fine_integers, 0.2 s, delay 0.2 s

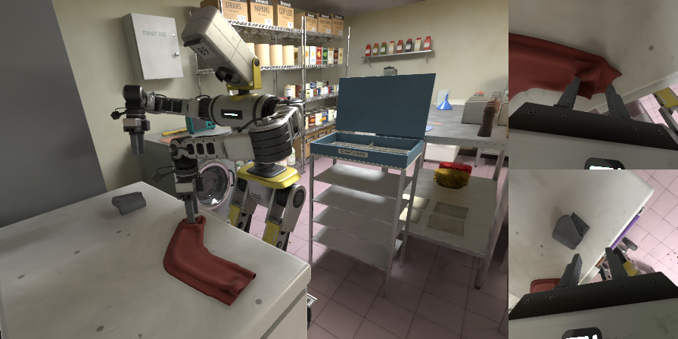R 374 -250 1031, 16 7 -98, -67 -72 -16, 44. L 378 92 883, 4 4 -100, -69 -73 -6, 48. Base. Camera 717 722 1266, -66 -67 -34, -70 71 -6
37430,-25016,103115,-28012,11128,-1896,4434,37807,9221,88285,-28652,11388,-384,4813,0,0,0

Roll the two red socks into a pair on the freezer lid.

37433,-25018,103111,-28013,11128,-1895,4434,37770,9242,87430,-28578,11374,-426,4813,-9,2,-1
